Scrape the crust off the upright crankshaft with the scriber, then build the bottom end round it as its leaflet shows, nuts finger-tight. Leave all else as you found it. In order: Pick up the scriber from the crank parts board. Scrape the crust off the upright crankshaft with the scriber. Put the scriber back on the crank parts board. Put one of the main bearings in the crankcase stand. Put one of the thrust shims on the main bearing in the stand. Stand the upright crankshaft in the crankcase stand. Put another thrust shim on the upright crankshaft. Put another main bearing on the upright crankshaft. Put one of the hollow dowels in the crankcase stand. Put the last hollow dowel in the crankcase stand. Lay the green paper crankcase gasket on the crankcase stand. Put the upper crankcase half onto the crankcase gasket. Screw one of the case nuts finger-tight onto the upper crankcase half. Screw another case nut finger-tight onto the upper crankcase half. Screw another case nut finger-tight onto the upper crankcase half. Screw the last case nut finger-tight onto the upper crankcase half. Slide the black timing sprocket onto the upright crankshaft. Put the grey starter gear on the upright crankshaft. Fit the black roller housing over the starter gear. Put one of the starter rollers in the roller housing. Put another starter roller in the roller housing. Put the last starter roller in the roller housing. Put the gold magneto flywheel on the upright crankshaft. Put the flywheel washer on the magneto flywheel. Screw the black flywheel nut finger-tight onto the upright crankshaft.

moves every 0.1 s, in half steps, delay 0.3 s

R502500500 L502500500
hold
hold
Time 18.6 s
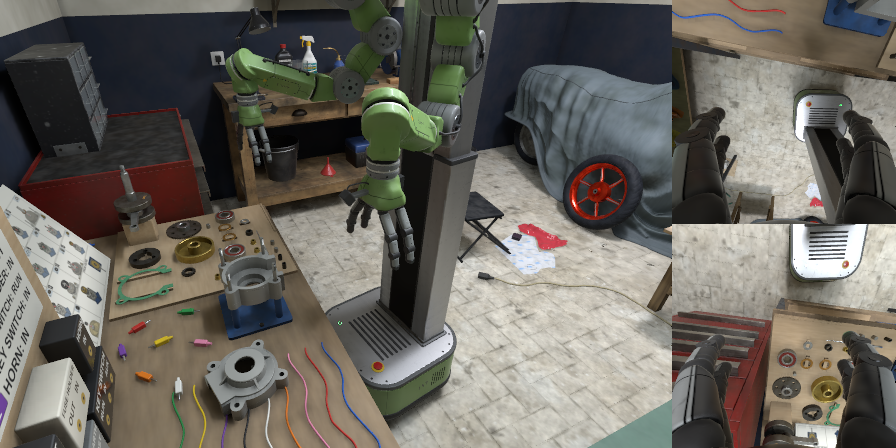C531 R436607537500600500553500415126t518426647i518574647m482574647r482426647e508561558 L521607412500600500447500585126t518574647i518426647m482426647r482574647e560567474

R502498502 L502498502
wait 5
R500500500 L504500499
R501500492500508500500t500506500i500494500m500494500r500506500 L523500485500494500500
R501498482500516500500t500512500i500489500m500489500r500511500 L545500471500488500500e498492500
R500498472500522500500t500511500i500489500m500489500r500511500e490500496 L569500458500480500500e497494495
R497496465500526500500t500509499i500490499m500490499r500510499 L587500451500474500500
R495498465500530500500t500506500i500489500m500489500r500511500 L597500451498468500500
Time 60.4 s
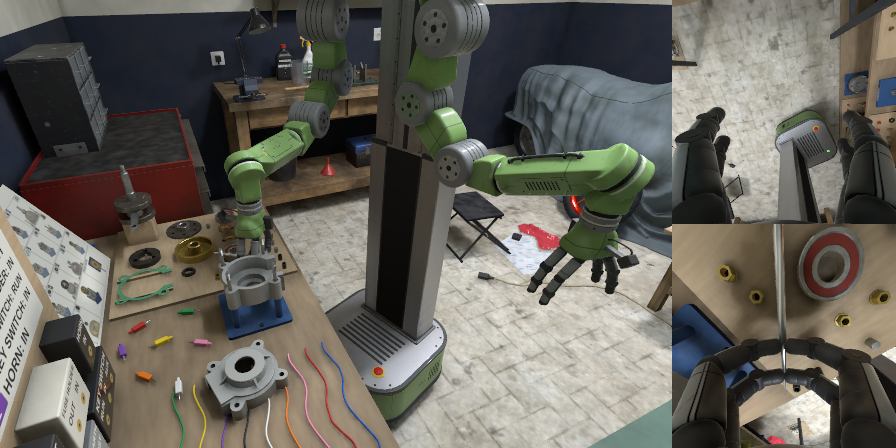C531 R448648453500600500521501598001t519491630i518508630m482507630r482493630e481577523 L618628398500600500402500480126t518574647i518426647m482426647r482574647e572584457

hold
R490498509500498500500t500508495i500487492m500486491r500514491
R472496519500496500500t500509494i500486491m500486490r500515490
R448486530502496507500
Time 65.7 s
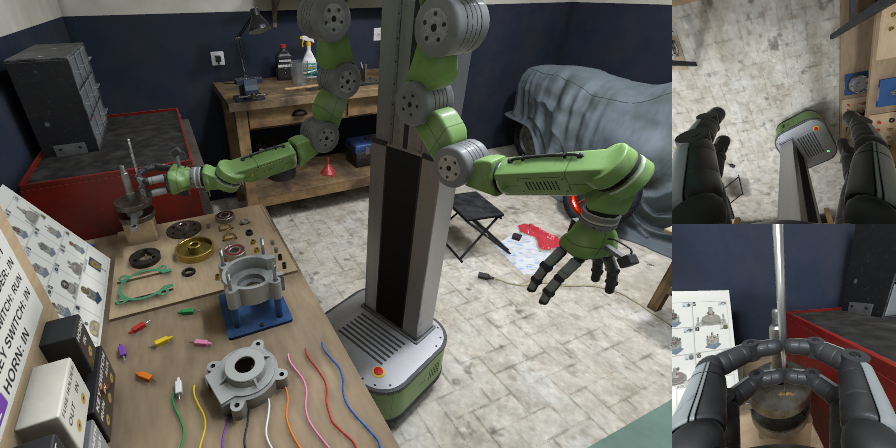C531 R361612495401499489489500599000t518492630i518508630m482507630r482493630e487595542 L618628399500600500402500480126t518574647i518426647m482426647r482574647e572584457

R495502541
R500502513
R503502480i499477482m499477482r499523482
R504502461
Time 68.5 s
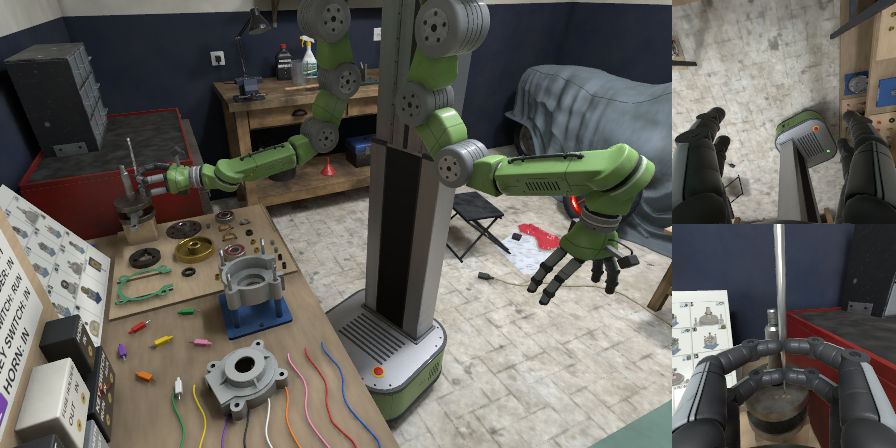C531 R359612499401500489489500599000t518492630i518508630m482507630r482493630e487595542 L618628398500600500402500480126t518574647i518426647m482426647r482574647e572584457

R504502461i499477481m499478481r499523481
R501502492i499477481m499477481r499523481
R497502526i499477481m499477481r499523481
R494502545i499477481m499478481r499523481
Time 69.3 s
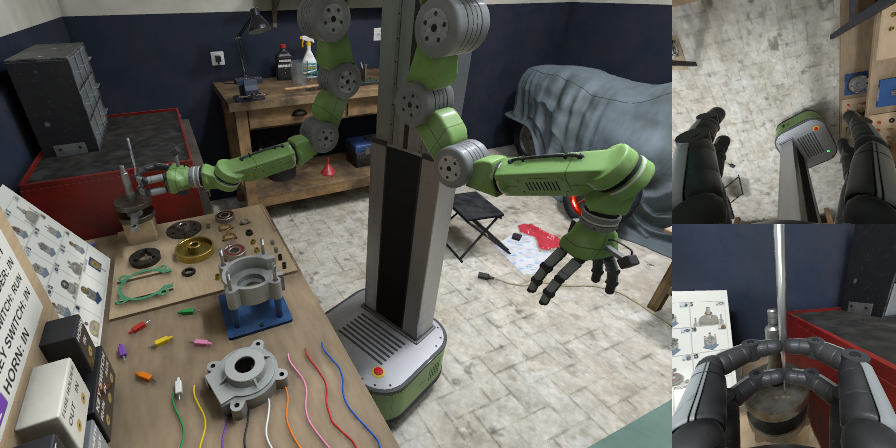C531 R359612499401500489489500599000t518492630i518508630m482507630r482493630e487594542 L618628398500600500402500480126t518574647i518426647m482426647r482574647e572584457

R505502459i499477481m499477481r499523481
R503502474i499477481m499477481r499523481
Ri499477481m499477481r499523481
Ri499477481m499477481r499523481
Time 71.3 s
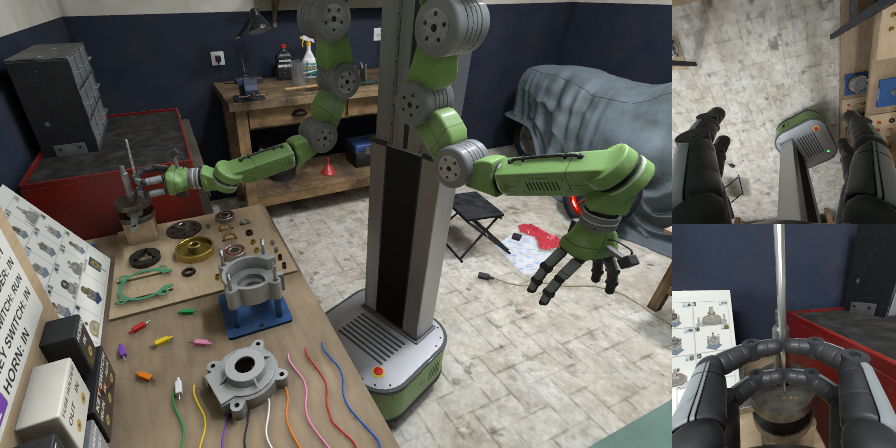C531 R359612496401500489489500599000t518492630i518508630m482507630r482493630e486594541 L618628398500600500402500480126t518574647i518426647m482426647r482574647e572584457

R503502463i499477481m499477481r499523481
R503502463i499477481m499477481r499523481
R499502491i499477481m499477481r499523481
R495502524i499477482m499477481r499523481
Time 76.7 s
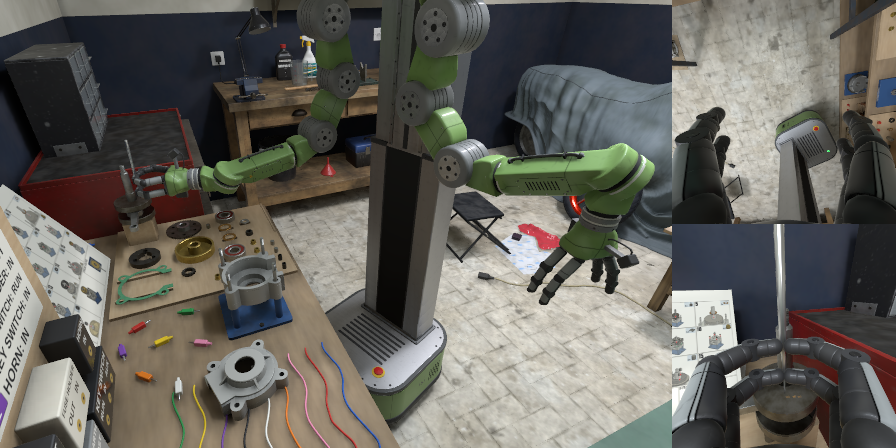C531 R360612495401500489489500599000t519492630i518508630m482507630r482493630e486594541 L618628398500600500402500480126t518574647i518426647m482426647r482574647e572584457

R501502485i499477481m499477480r499523480
R503502469i499477481m499477480r499523480
R505502470i499477481m499477480r499523480
R502502494i499477482m499477481r499523481
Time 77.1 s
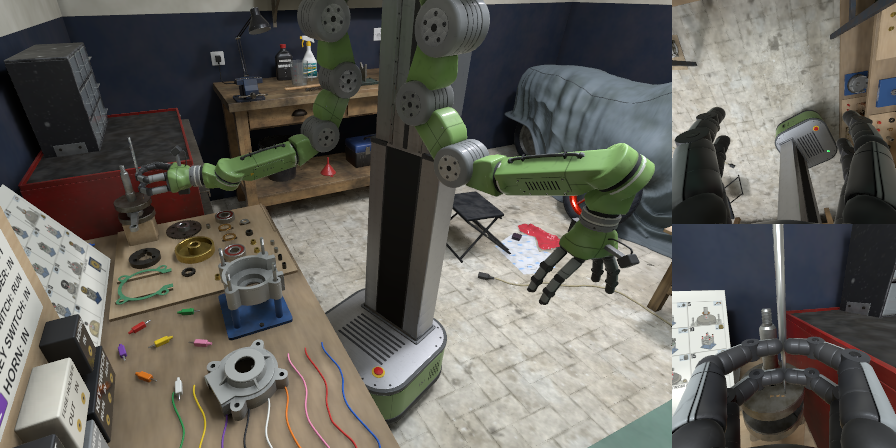C531 R360612499401500489489500599000t519492630i518508630m482507630r482493630e488594542 L618628399500600500402500480126t518574647i518426647m482426647r482574647e572584457

R499502521i499477481m499477480r499523480
R497502537i499477481m499477480r499524480
R497502537i499477481m499477480r499523480
R499502515i499477481m499477480r499523480
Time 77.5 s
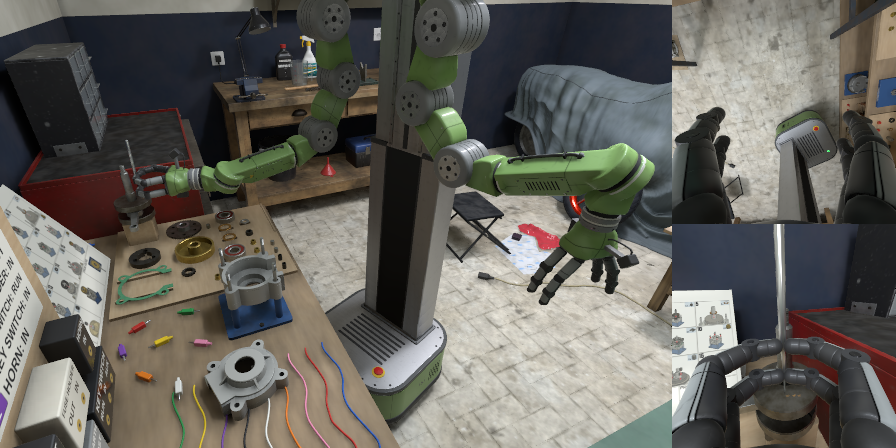C531 R360612495401500489489500599000t519492630i518508630m482507630r482493630e486594541 L618628398500600500402500480126t518574647i518426647m482426647r482574647e572584457

R503502486i499477481m499477480r499523480
R505502470i499477481m499477480r499523480
R505502470i499477481m499477480r499523480
R500502494i498477481m499477480r499523480
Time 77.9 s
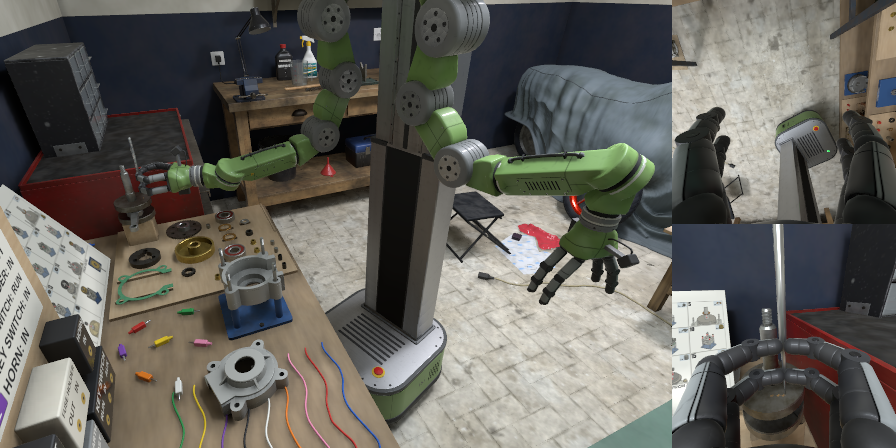C531 R360612499401500489489500599000t519492630i518508630m482507630r482493630e488594542 L618628399500600500402500480126t518574647i518426647m482426647r482574647e572584457

R499502521i498477481m499477480r499523480
R497502537i498477481m499477480r498523480
R497502537i498477481m499477480r498523480
R499502515i498477481m498477480r498523480
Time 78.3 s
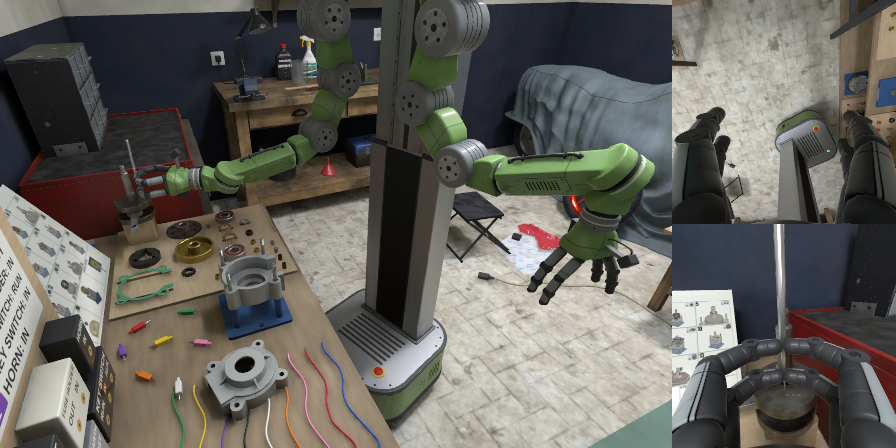C531 R360612495401500489489500599000t519492630i518508630m482507630r482493630e486594541 L618628398500600500402500480126t518574647i518426647m482426647r482574647e572584457

R503502486i498477481m498477480r498523480
R505502470i498477481m498477480r498523480
R506502468i498477481m498477480r498523480
R503502480i498477481m498477480r498523480
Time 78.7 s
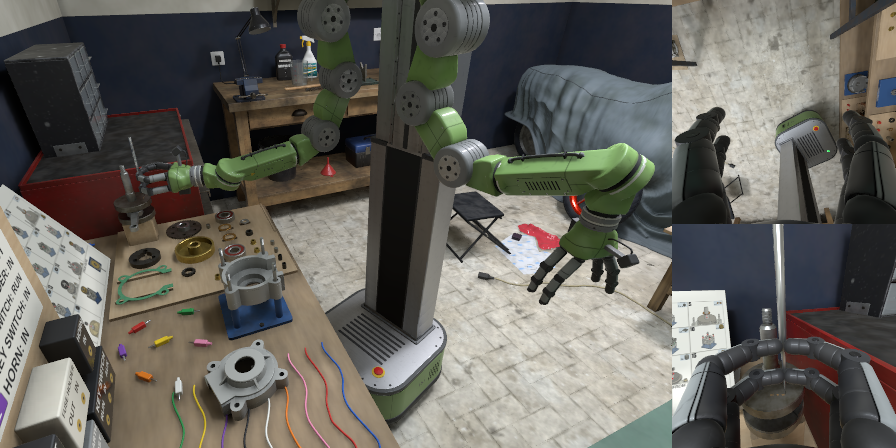C531 R360612499401500489489500599000t519492630i518508630m482507630r482493630e488594542 L618628399500600500402500480126t518574647i518426647m482426647r482574647e572584457

R500502494i498477481m498477480r498523480
Ri498477481m498477480r498523480
Ri498477481m498477480r498523480
Ri498477481m498477480r498523480
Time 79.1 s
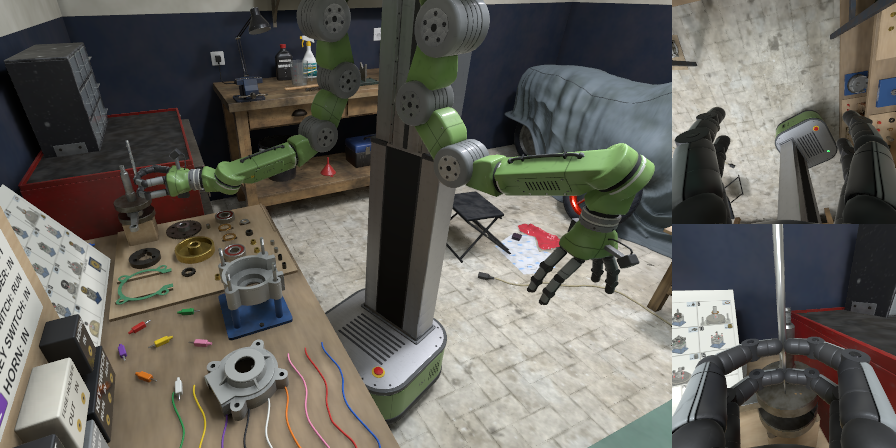C531 R361612493401500489489500599000t519492630i518508630m482507630r482493630e486594541 L618628398500600500402500480126t518574647i518426647m482426647r482574647e572584457

R498502510i498477481m498477480r498523480
R497502518i498477481m498477480r498523480
R497502525i498477481m498477480r498523480
R496502528i498477481m498477480r498523480
R495502530i498477481m498477480r498523480
R497502526i498477481m498477480r498523480
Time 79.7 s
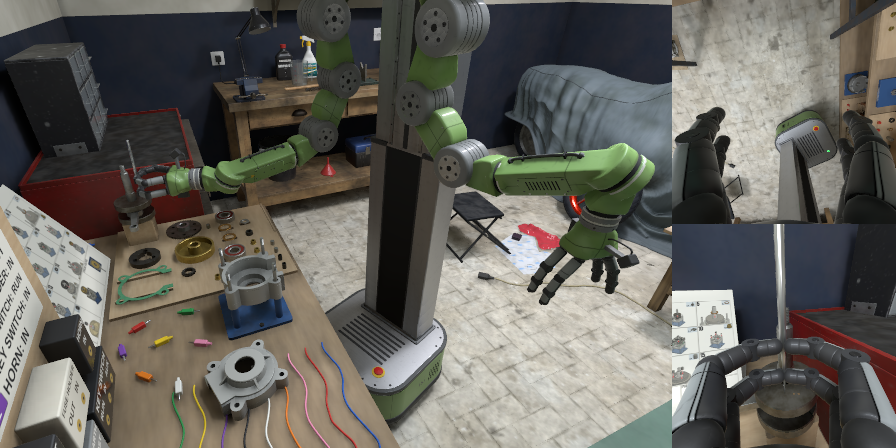C531 R361612495401500489489500599000t519492630i518508630m482507630r482493630e487594541 L618628398500600500402500480126t518574647i518426647m482426647r482574647e572584457

R498502510i498477481m498477480r498523480
R501502492i498477481m498477480r498523480
R503502480i498477481m498477480r498523480
R501502479i498477481m498477480r498523480
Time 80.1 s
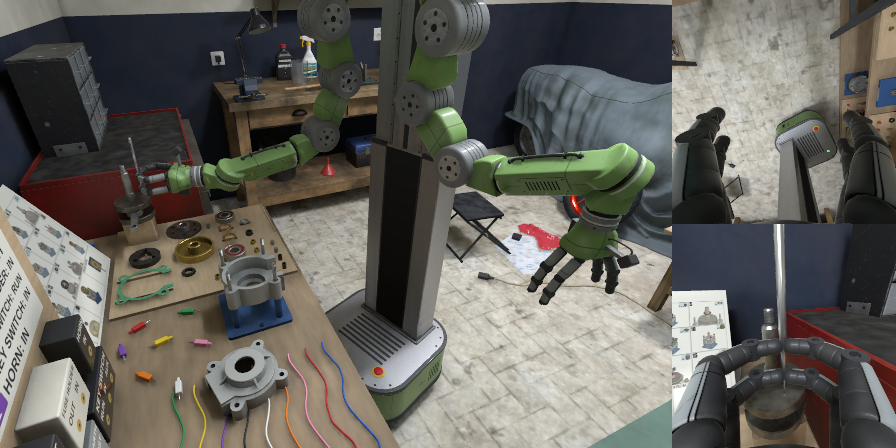C531 R360612500401500489489500599000t519492630i518508630m482507630r482493630e488594542 L618628398500600500402500480126t518574647i518426647m482426647r482574647e572584457

R499502497i498477481m498477480r498523480
R497502514i498477481m498477480r498523480
R497502526i498477481m498477480r498523480
R497502526i498477481m498477480r498523480
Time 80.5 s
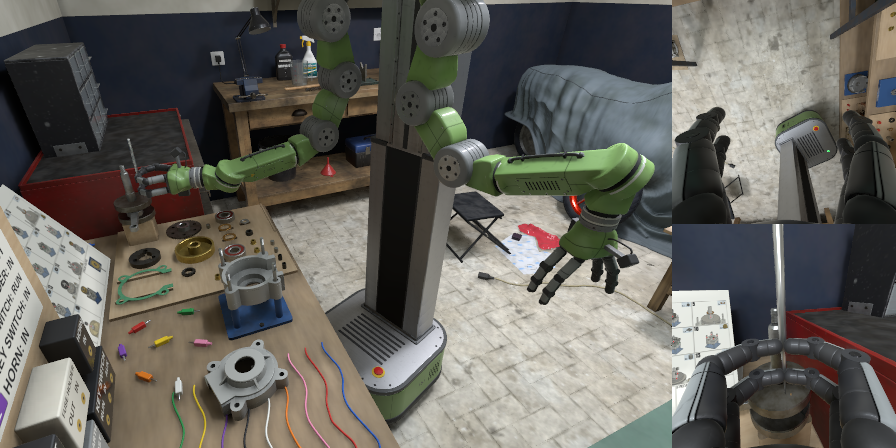C531 R360612496401500489489500599000t519492630i518508630m482507630r482493630e487594541 L618628399500600500402500480126t518574647i518426647m482426647r482574647e572584457

R498502510i498477481m498477480r498523480
R501502492i498477481m498477480r498523480
R501502481i498477481m498477480r498523480
R501502481i498477481m498477480r498523480
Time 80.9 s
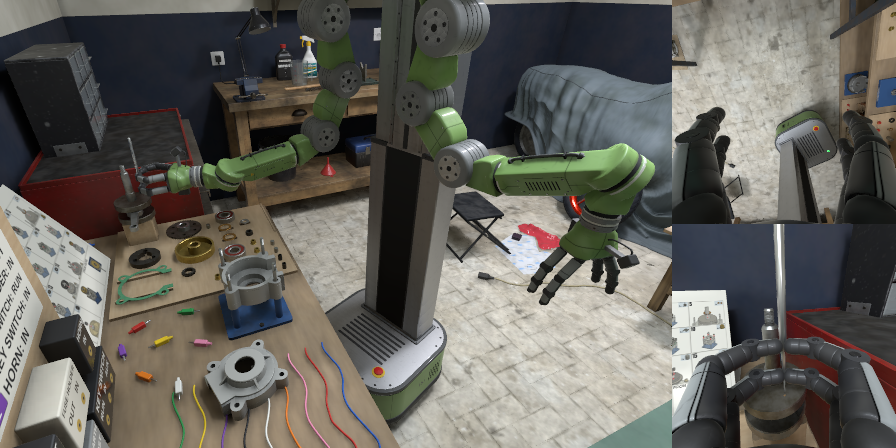C531 R360612499401500489489500599000t519492630i518508630m482507630r482493630e488594542 L618628398500600500402500480126t518574647i518426647m482426647r482574647e572584457

R500502496i498477481m498477480r498523480
R499502515i498477481m498477480r498523480
R497502526i498477481m498477480r498523480
R497502526i498477481m498477480r498523480
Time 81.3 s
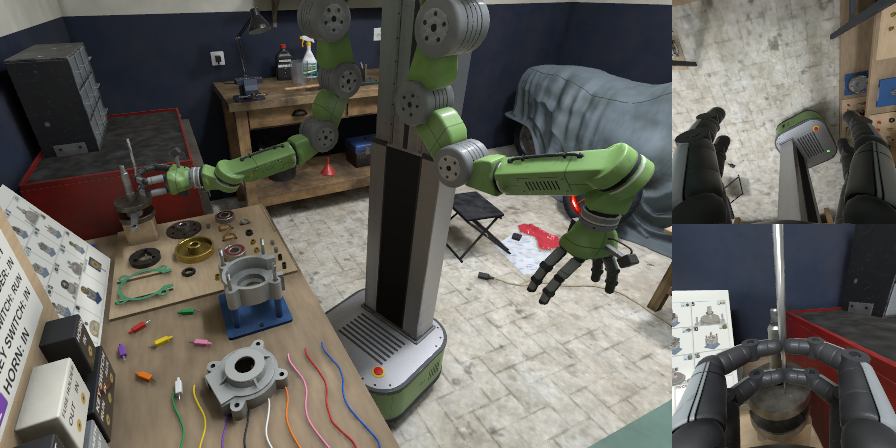C531 R360612496401500489489500599000t519492630i518508630m482507630r482493630e487594541 L618628399500600500402500480126t518574647i518426647m482426647r482574647e572584457

R498502510i498477481m498477480r498523480
R501502492i498477481m498477480r498523480
R501502481i498477481m498477480r498523480
R501502479i498477481m498477480r498523480
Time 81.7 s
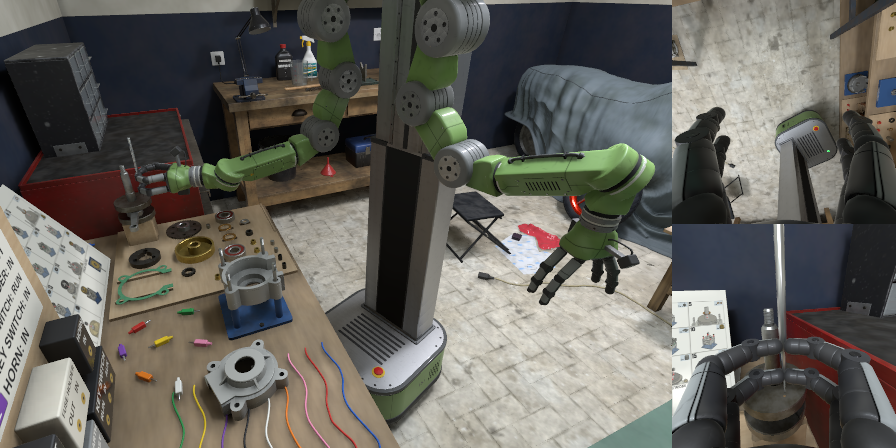C531 R359612499401500489489500599000t519492630i518508630m482507630r482493630e487594542 L618628398500600500402500480126t518574647i518426647m482426647r482574647e572584457

R500502496i498477481m498477480r498523480
R497502514i498477481m498477480r498523480
R497502526i498477481m498477480r498523480
R497502526i498477481m498477480r498523480
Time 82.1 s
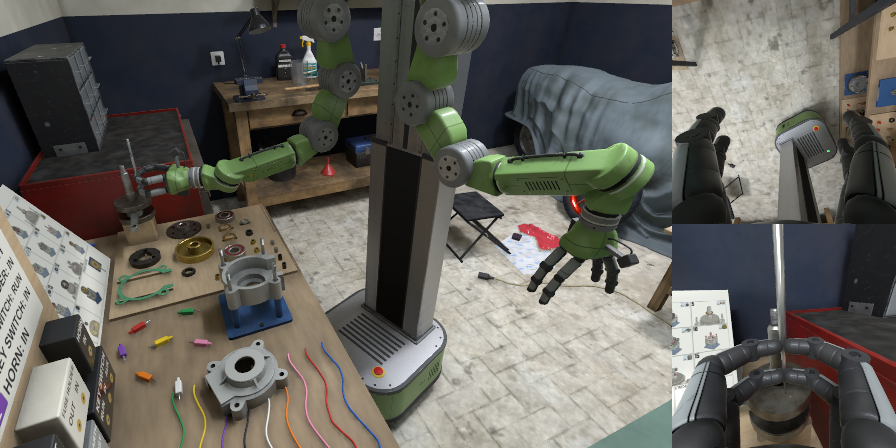C531 R360612496401500489489500599000t519492630i518508630m482507630r482493630e486594541 L618628399500600500402500480126t518574647i518426647m482426647r482574647e572584457

R498502510i498477481m498477480r498523480
R501502492i498477481m498477480r498523480
R501502481i498477481m498477480r498523480
R501502481i498477481m498477480r498523480
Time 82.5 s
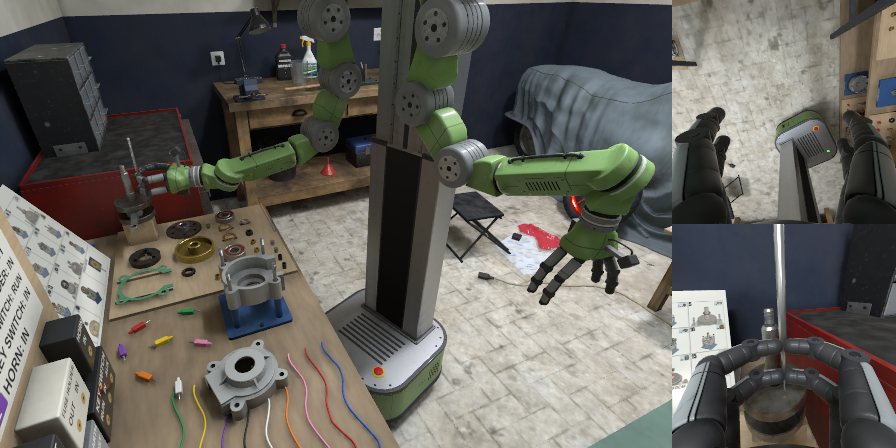C531 R359612499401500489489500599000t519492630i518508630m482507630r482493630e487594542 L618628398500600500402500480126t518574647i518426647m482426647r482574647e572584457

R500502496i498477481m498477480r498523480
R497502514i498477481m498477480r498523480
R497502525i498477481m498477480r498523480
R497502526i498477481m498477480r498523480
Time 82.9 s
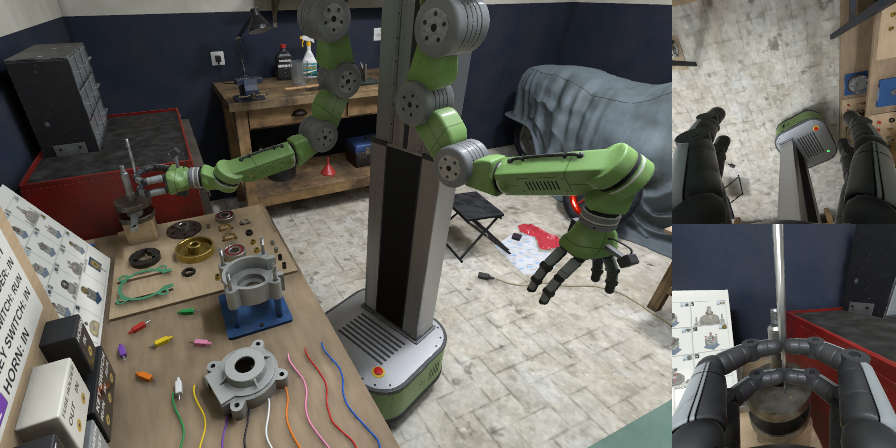C531 R359612496401500489489500599000t519492630i518508630m482507630r482493630e486594541 L618628399500600500402500480126t518574647i518426647m482426647r482574647e572584457

R499502521i498477481m498477480r498523480
Ri498477481m498477480r498523480
Ri498477481m498477480r498523480
Ri498477481m498477480r498524480
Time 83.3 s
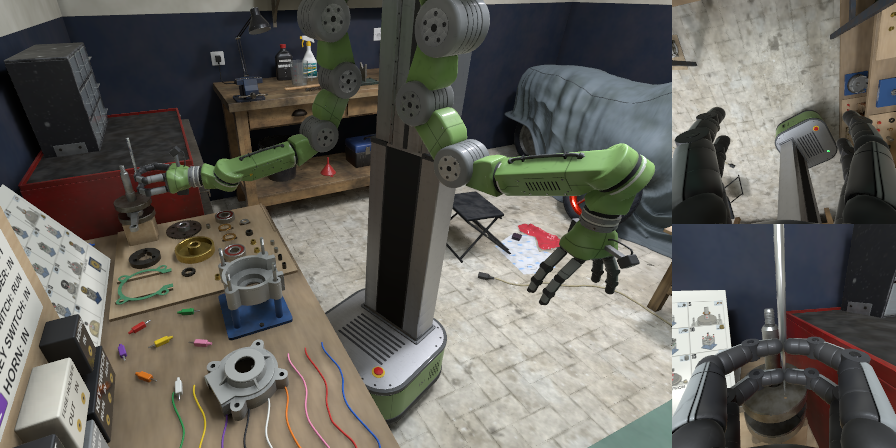C531 R359612499401500489489500599000t519492630i518508630m482507630r482493630e487594542 L618628398500600500402500480126t518574647i518426647m482426647r482574647e572584457

Ri498477481m498477480r498523480
Ri498477481m498477480r498523480
Ri498477481m498477480r498523480
R501502498i498477481m498477480r498523480
R502502490i498477481m498477480r498523480
R503502486i498477481m498477480r498523480
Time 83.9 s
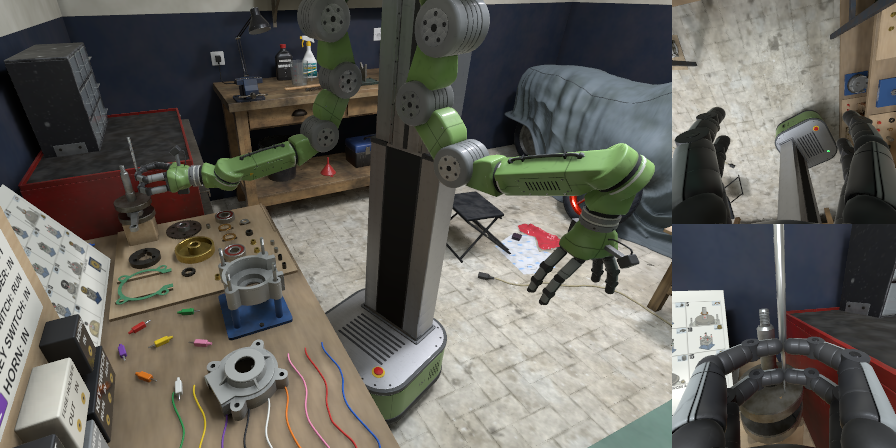C531 R359612500401500489489500599000t519492630i518508630m482507630r482493630e487594542 L618628398500600500402500480126t518574647i518426647m482426647r482574647e572584457

R502502488i498477481m498477480r498523480
R501502498i498477481m498477480r498523480
R500502511i498477481m498477480r498523480
R499502519i498477481m498477480r498523480
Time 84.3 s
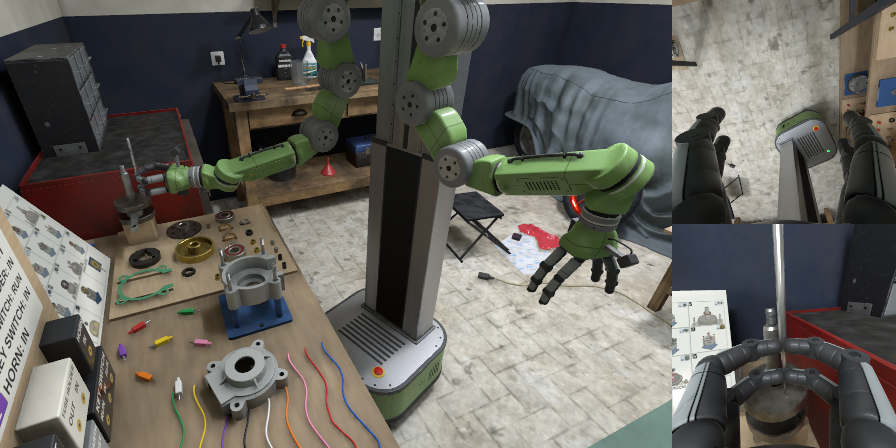C531 R359612497401500489489500599000t519492630i518508630m482507630r482493630e487594541 L618628399500600500402500480126t518574647i518426647m482426647r482574647e572584457

R499502519i498477481m498477480r498523480
R499502508i498477481m498477480r498523480
R501502496i498477481m498477480r498524480
R502502490i498477481m498477480r498523480
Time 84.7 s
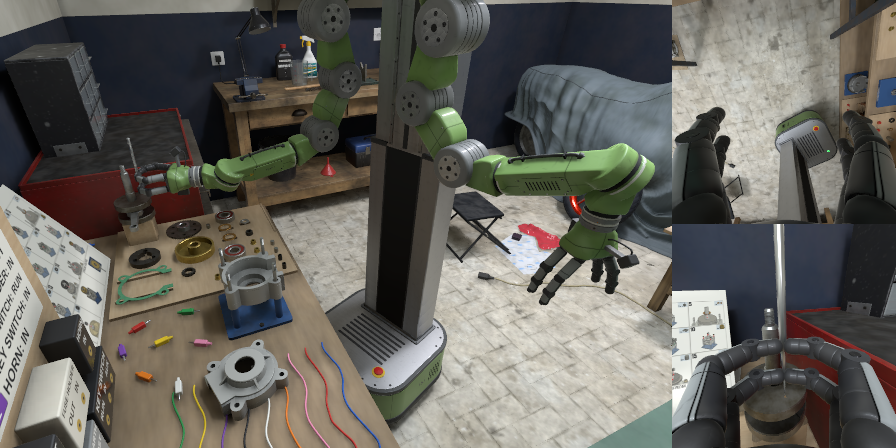C531 R359612499401500489489500599000t519492630i518508630m482507630r482493630e487594542 L618628398500600500402500480126t518574647i518426647m482426647r482574647e572584457

R502502488i498477481m498477480r498523480
R501502498i498477481m498477480r498523480
R498502510i498477481m498477480r498523480
R499502519i498477481m498477480r498523480
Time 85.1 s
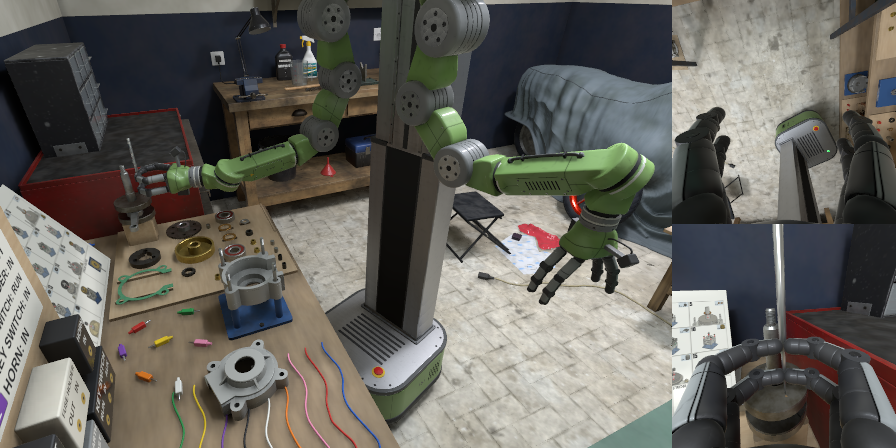C531 R360612498401500489489500599000t519492630i518508630m482507630r482493630e487594542 L618628399500600500402500480126t518574647i518426647m482426647r482574647e572584457

R499502519i498477481m498477480r498523480
R501502509t500513493i498477481m498477480r498523480
R501502496i498477481m498477480r498524480
R502502490i498477481m498477480r498523480
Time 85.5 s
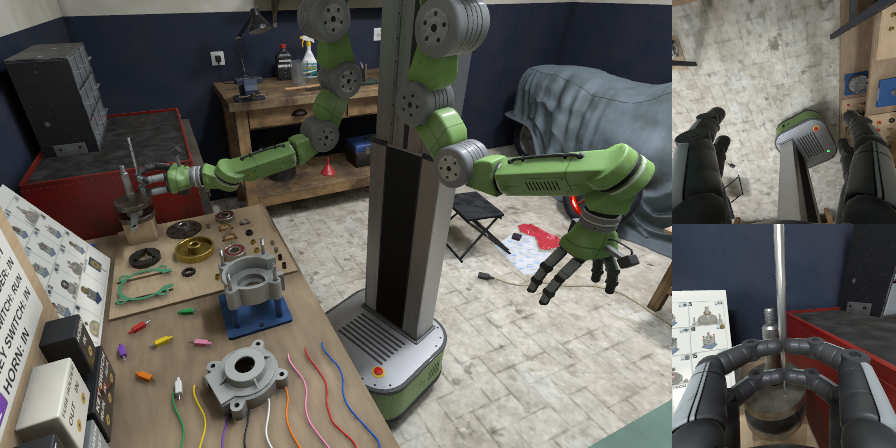C531 R360612499401500489489500599000t519492630i518508630m482507630r482493630e487594542 L618628398500600500402500480126t518574647i518426647m482426647r482574647e572584457

R502502488i498477481m498477480r498523480
R501502498i498477481m498477480r498523480
R500502511i498477481m498477480r498523480
R499502519i498477481m498477480r498523480
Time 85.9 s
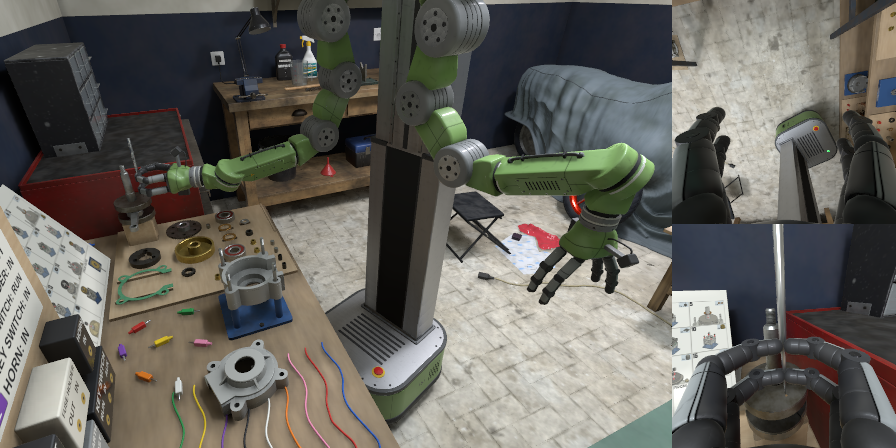C531 R360612498401500489489500599000t519492630i518508630m482507630r482493630e487594542 L618628399500600500402500480126t518574647i518426647m482426647r482574647e572584457

R499502519i498477481m498477480r498523480
R499502508i498477481m498477480r498523480
R501502496i498477481m498477480r498523480
R502502490i498477481m498477480r498523480
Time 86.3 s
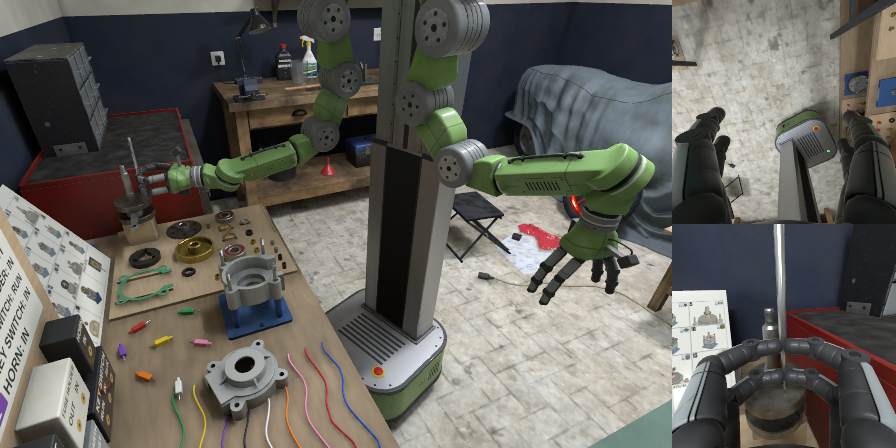C531 R360612499401500489489500599000t519492630i518508630m482507630r482493630e488594542 L618628398500600500402500480126t518574647i518426647m482426647r482574647e572584457

R502502488i498477481m498477480r498523480
R501502498i498477481m498477480r498523480
R500502511i498477481m498477480r498523480
R499502519i498477481m498477480r498523480
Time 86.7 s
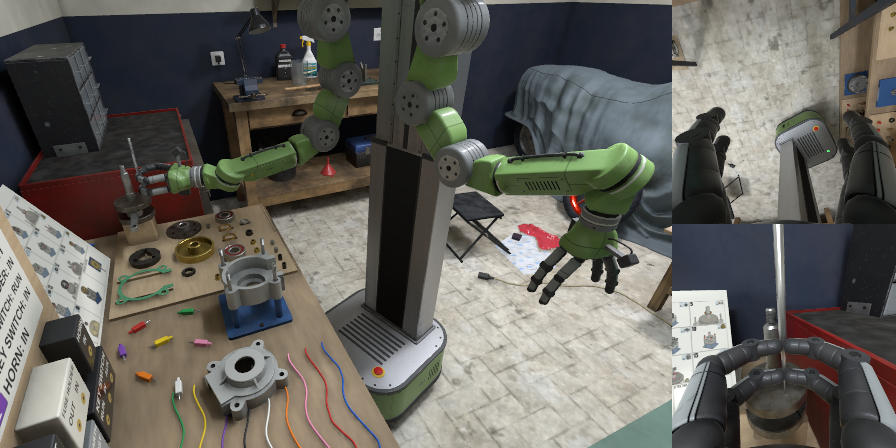C531 R360612498401500489489500599000t519492630i518508630m482507630r482493630e487594542 L618628399500600500402500480126t518574647i518426647m482426647r482574647e572584457

R499502521i498477480m498477480r498523480
Ri498477480m498477480r498523480
Ri498477481m498477480r498523481
Ri498477481m498477480r498523481
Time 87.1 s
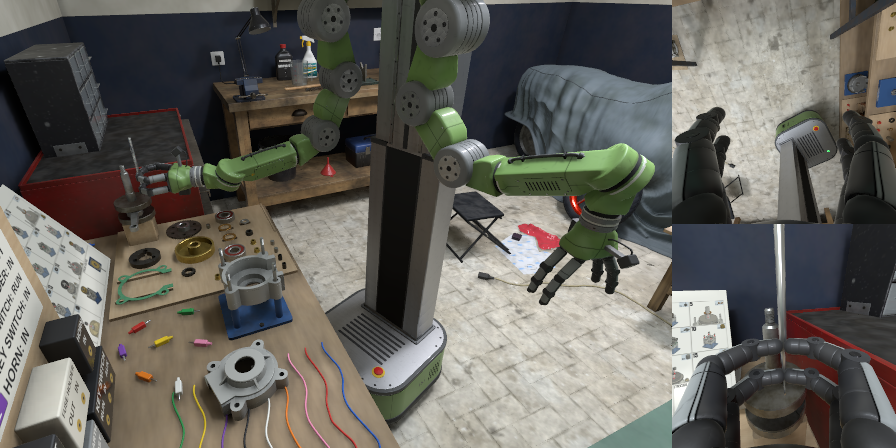C531 R360612499401500489489500599000t519492630i518508630m482507630r482493630e488594542 L618628398500600500402500480126t518574647i518426647m482426647r482574647e572584457

Ri498477481m498477480r498523481
R500500506i498477481m498477480r498523481
R498488512i498477480m498477480r498523480
R498474516i498477481m498477480r498523481
R498474512i498477480m498477480r498523480
Ri498477480m498477480r498523480
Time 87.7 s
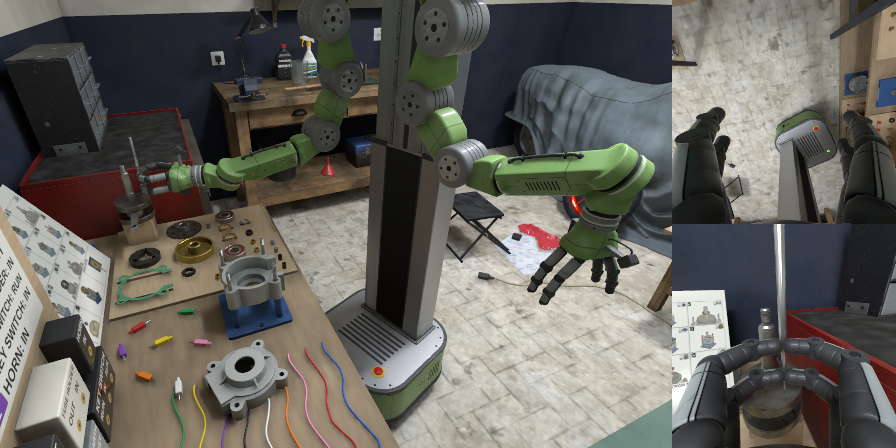C531 R360612500401500489489500599000t519492630i518508630m482507630r482493630e488594542 L618628398500600500402500480126t518574647i518426647m482426647r482574647e572584457

R501496503i498477480m498477480r498523480
Ri498477480m498477480r498523480
R500498504498504499500i498477480m498477480r498523480
R511496517499524491500i498477480m498477480r498523480
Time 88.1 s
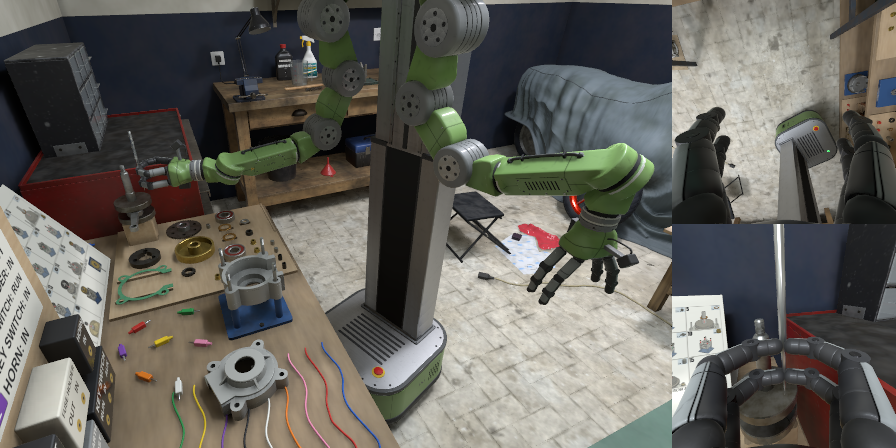C531 R360609502401500489489500599000t519492630i518508630m482507630r482493630e489593543 L618628399500600500402500480126t518574647i518426647m482426647r482574647e572584457

R522496527500546483500i498477480m498477480r498523480
R533504527499558478500i498477480m498477480r498523480e476486478
R540512519496564477500i498477480m498477480r498523480
R543516512492566476500i498477480m498477480r498523480
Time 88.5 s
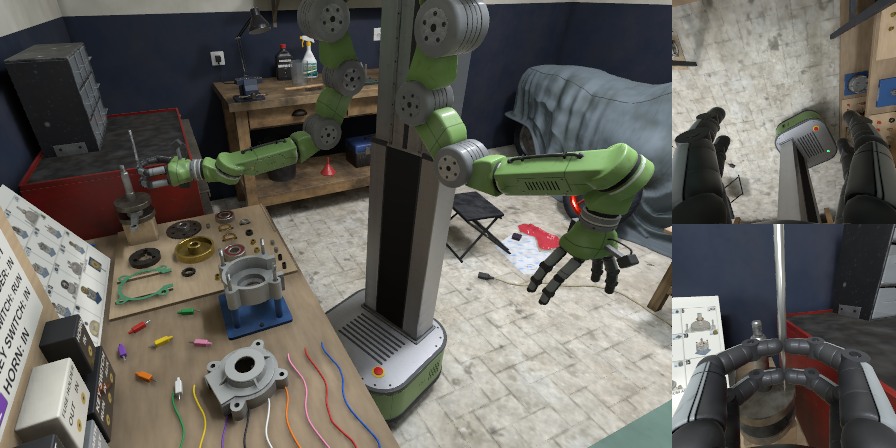C531 R360608503400502496496501600000t519492630i518508630m482507630r482493630e489592543 L618628398500600500402500480126t518574647i518426647m482426647r482574647e572584457

R540516506489566477500i498477480m498477480r498523480
R540518502489566479500i498477480m498477480r498523480
R540520500487568478500i498477480m498477480r498523480
R541518498482568480500i498477480m498477480r498523480
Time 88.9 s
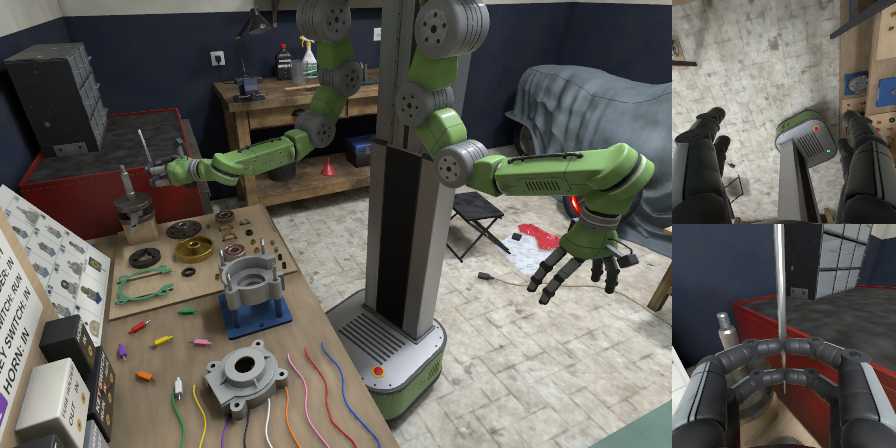C531 R368610509409517537538501593000t519492630i518508630m482507630r482493630e483589536 L618628399500600500402500480126t518574647i518426647m482426647r482574647e572585457

R539516498478568483500i498477480m498477480r498523480
R537518497478568485500i498477480m498477480r498523480
R536516496477568487500i498477480m498477480r498523480
R535516498476570491500i498477480m498477481r498523480
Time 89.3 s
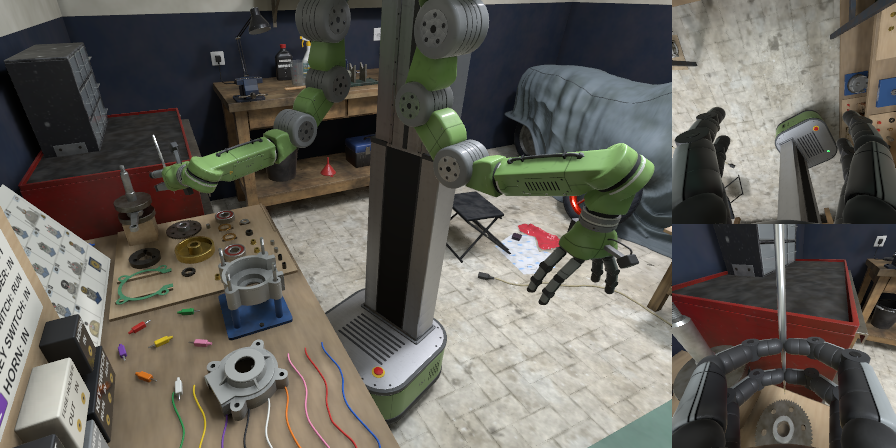C531 R377615510438534571575501566000t519492630i518508630m482507630r482493630e469583521 L618628398500600500402500480126t518574647i518426647m482426647r482574647e572585457

R535516498475570493500i498477480m498477481r498523480
R535516498474568497500t501513492i498477480m498477481r498523480
R535516498475568499500i498477480m498477481r498523480
R535516498475568504500t500513492i498477480m498477481r498523480
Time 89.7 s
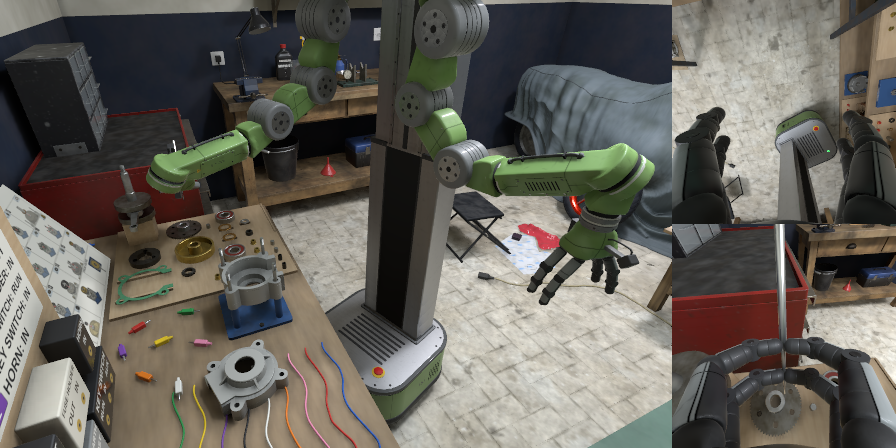C531 R386620509479550584597501524000t519492630i518508630m482507630r482493630e454572508 L618628398500600500402500480126t518574647i518426647m482426647r482574647e572585457

R536516496475568505500i498477480m498477481r498524480
R537516497476568508500i498477480m498477481r498524480
R537516497479568511500i498477481m498477481r498523481
R539516498480568514500i498477481m498477481r498523481
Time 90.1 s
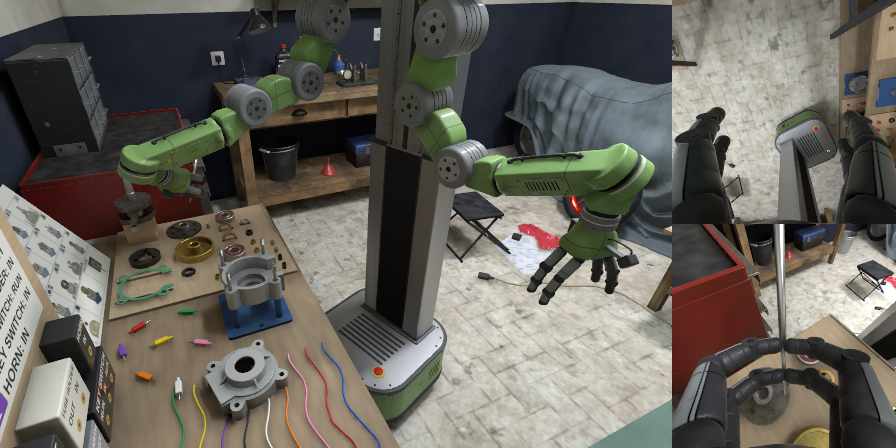C531 R395624508518564575597501477001t519491630i518508630m482507630r482493630e442562506 L618628398500600500402500480126t518574647i518426647m482426647r482574647e572585457

R540516496482566515500i498477481m498477481r498523481
R540516496483566517500i498477480m498477480r498523480
R541516494487568519500i498477480m498477480r498523480
R543516493488568521500i498477480m498477480r498523480
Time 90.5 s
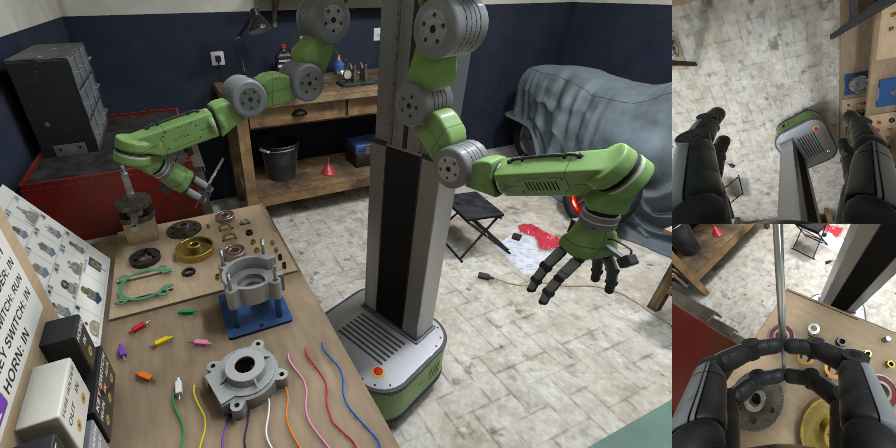C531 R403628505542577549575501434001t519491630i518508630m482507630r482493630e441559513 L618628398500600500402500480126t518574647i518426647m482426647r482574647e572585457

R544518491492566523500i498477480m498477481r498523480e573554551
R547518490494566521500i498477480m498477481r498523480e581556547 Le499494502
R545518487496566522500i498477480m498477481r498523480e583560541 Le499492502
R548516486501566522500i498477480m498477480r498523480
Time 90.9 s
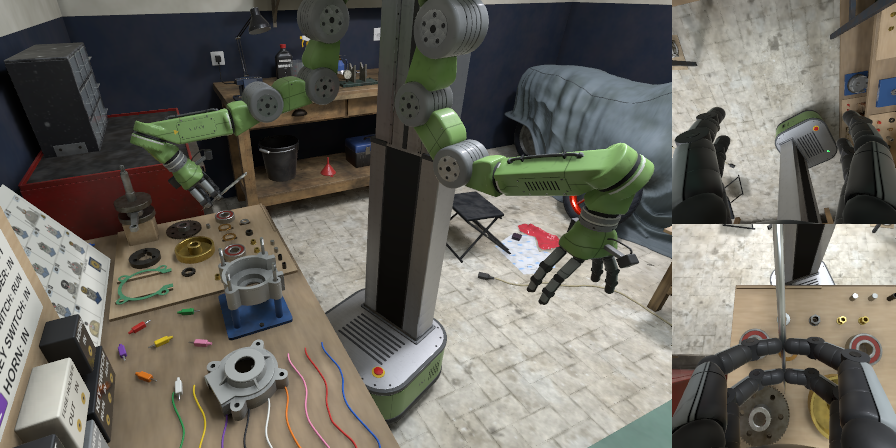C531 R412632503546587518537500407001t519491630i518508630m482507630r482493630e452567525 L618628399500600500402500480126t518574647i518426647m482426647r482574647e572585457

R549516484502566522500i498477480m498477480r498523480
R550516480505566521500i498477480m498477480r498523480
R551516478507566522500i498477480m498477481r498523481
R555516473511566521500i498477480m498477481r498523481
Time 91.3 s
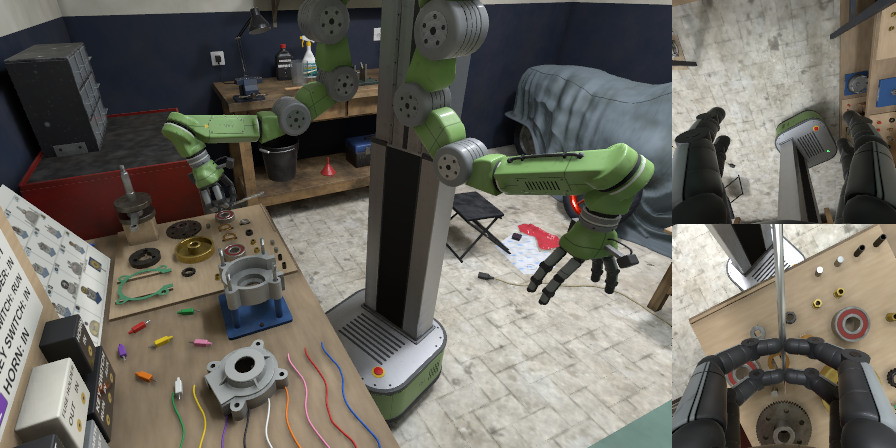C531 R421636499534594497490500401001t519491630i518508630m482507630r482493630e470580534 L618628399500600500402500480126t518574647i518426647m482426647r482574647e572584457

R555516471512564519500i498477480m498477481r498523481
R554516469513562516500i498477480m498477481r498523481
R552514468514560514500i498477480m498477481r498523481
R545516472511548510500i498476480m498477481r498523481
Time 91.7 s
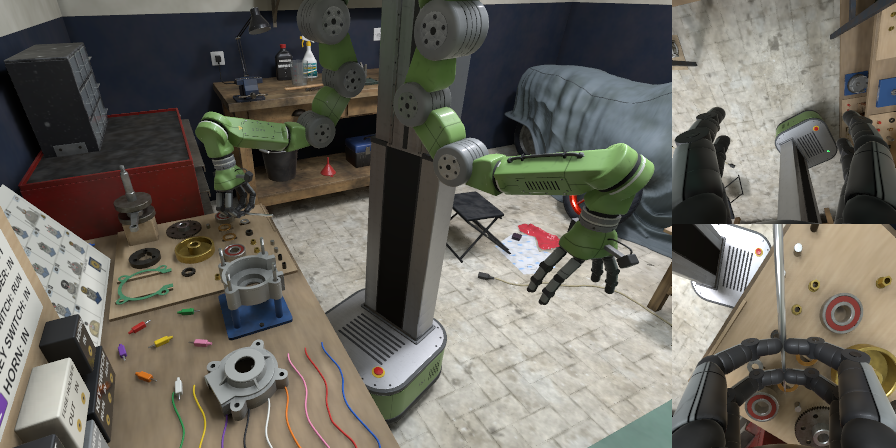C531 R431640494514599491446500416001t519491630i518508630m482507630r482493630e486591541 L618628398500600500402500480126t518574647i518426647m482426647r482574647e572584457

R534520478509534505500i498476480m498477481r498523481
R517530489504518501500i498476480m498477481r498523481
R505540498t500514491i498476480m498477481r498523481
R499546502i498476480m498477481r498523481
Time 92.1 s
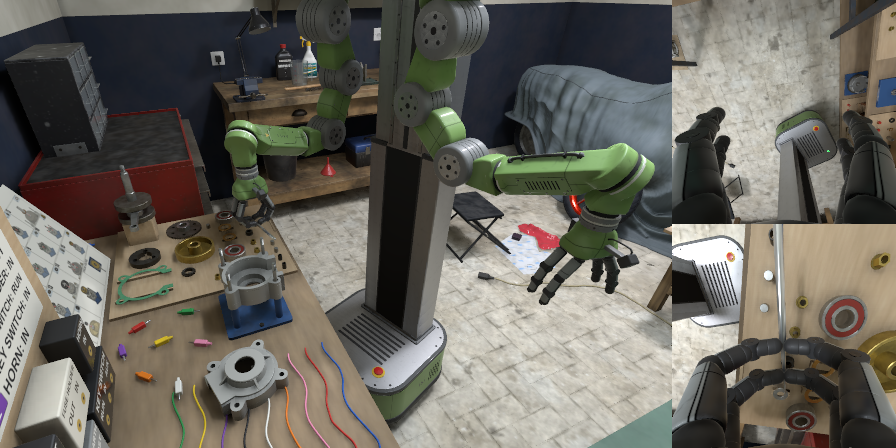C531 R442643488501600498417500445001t519491630i518508630m482507630r482493630e492594545 L618628398500600500402500480126t518574647i518426647m482426647r482574647e572584457

R499544502i498476480m498477481r498523481
R501538503i498476480m498477481r498523481
R499526502i498476480m498477481r498523481
R501514503i498476480m498477481r498523481
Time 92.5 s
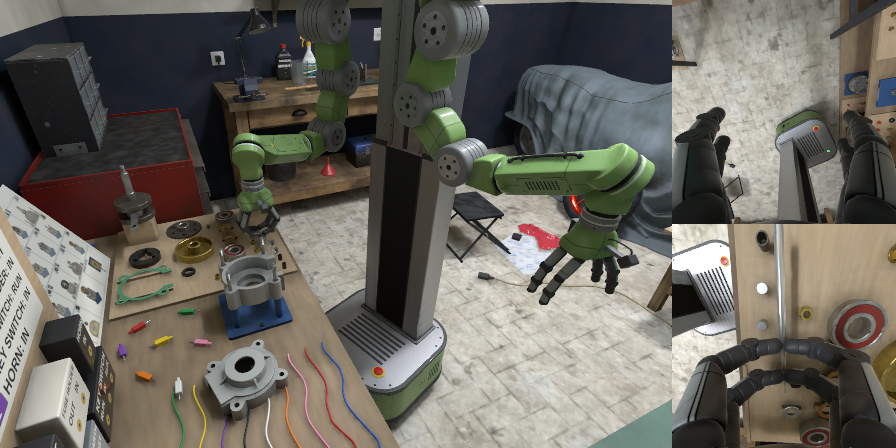C531 R444651486500600500413500451001t519491630i518508630m482507630r482493630e493596545 L618628398500600500402500480126t518574647i518426647m482426647r482574647e572584457

Ri498476480m498477481r498523481
Ri499476480m498477481r498523481
Ri499476480m498477481r498523481
Rt500510493i499481485m499482486r499518486
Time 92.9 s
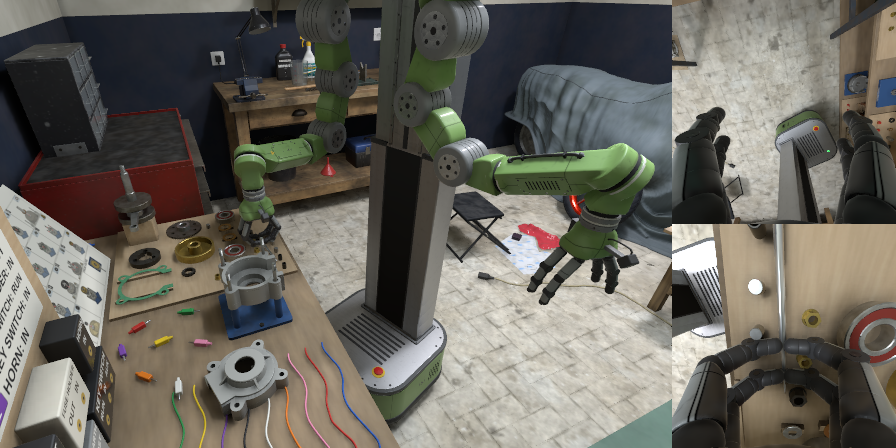C531 R444657486500600500413500451001t519491630i518508630m482507630r482493630e493597545 L618628398500600500402500480126t518574647i518426647m482426647r482574647e572584457

Rt500504498i500493496m500493496r500507496
Rt500499500i500500501m500501500r500500501
Rt500499500i500501500r500499500
Rt500498500i500502500m500502500r500498500
R499502502t500497500i500503500m500503500r500497500
